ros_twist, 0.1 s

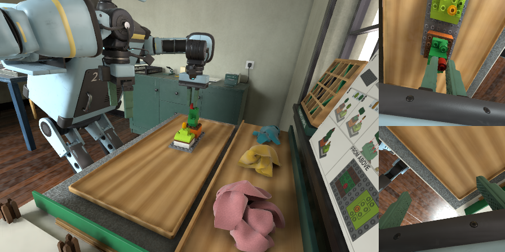R 357 -231 200, 0 0 -100, 87 -50 0, 110. L 466 67 156, 0 1 -100, -100 -3 0, 15. Base. Camera 721 -639 373, -32 86 -39, 93 37 7

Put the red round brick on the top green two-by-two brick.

right_twist: {linear: {x: 0.000, y: 0.000, z: 0.000}, angular: {x: 0.00, y: 0.00, z: 0.00}}
right_gripper: {position: 0.110}
left_twist: {linear: {x: 0.000, y: 0.000, z: 0.000}, angular: {x: 0.00, y: 0.00, z: 0.00}}
left_gripper: {position: 0.030}
cmd_vel: {linear: {x: 0.000, y: 0.000}, angular: {z: 0.00}}
